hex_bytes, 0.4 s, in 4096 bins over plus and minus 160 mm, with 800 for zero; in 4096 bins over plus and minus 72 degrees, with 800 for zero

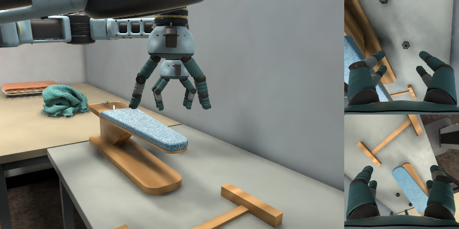R -2 105 514, 0 100 0, -100 0 -2, 112, tips 18 -66 131, 19 66 131, -19 66 131, -19 -66 131. L 6 180 820, -1 100 0, 97 1 24, 69, tips 19 43 131, 19 -42 131, -19 -42 131, -19 42 131. Base. Camera 1115, 0 25 97, 100 -1 0

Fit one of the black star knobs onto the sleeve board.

8008008008008008000008008008008008008008008008008008008007C187BA1F8057FE6C590180078F7F98008897F48008897F48007707F4800800800
